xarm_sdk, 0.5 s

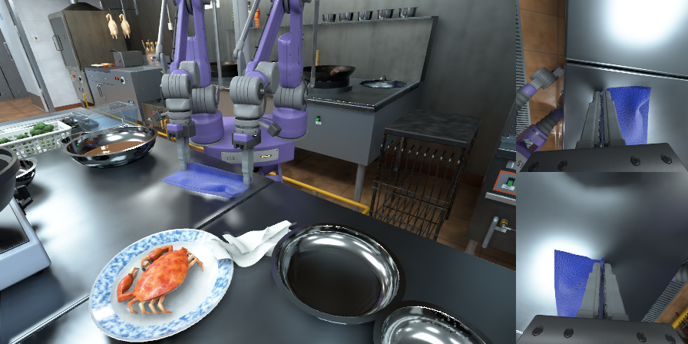R 248 -205 814, 10 -5 -99, -85 51 -11, 6. L 365 -10 814, 9 -6 -99, 85 -51 11, 4. Camera 1032 0 1181, -89 3 -46, 5 100 -5
right.set_servo_cartesian([247.6, -205.0, 814.0, -173.7, 0.3, -121.0])
right.set_gripper_position(60)
left.set_servo_cartesian([364.6, -10.1, 814.0, 173.6, 0.2, 59.1])
left.set_gripper_position(38)

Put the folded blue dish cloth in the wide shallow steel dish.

right.set_servo_cartesian([251.0, -207.9, 815.8, -173.0, 0.0, -121.0])
right.set_gripper_position(72)
left.set_servo_cartesian([369.4, -11.9, 815.6, 172.9, -0.1, 59.0])
left.set_gripper_position(64)
